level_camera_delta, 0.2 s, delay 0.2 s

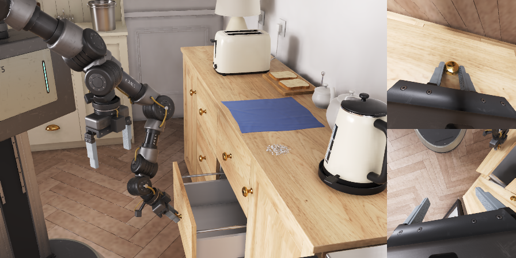R -217 510 923, 0 100 0, 56 0 83, 110. L -74 1004 1299, 64 76 12, -19 0 98, 34. Camera 1462, 0 43 90, 100 0 0

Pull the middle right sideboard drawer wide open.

R499500500500500500500 L396499479499501501466
